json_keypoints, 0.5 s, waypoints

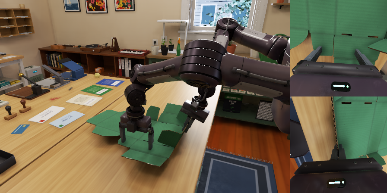R 447 -13 918, 33 15 -93, 94 -5 32, 3. L 601 169 923, 0 0 -100, -100 1 0, 110. Base. Camera 294 760 1416, 38 -83 -40, -91 -41 -1
{"right": {"points": [407.4, -31.1, 1029.6, 436.0, -12.4, 914.0, 457.4, -13.6, 921.3]}, "left": {"points": [601.0, 169.3, 1042.6, 536.0, 169.4, 922.6, 666.0, 168.6, 922.6]}, "base": [0.0, 0.0, 0.000]}

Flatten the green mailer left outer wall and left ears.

{"right": {"points": [407.5, -32.3, 1029.4, 437.3, -12.2, 914.4, 456.5, -13.4, 921.0]}, "left": {"points": [601.5, 174.8, 1026.7, 536.5, 175.0, 906.8, 666.5, 174.3, 906.7]}, "base": [0.2, 0.1, 0.000]}
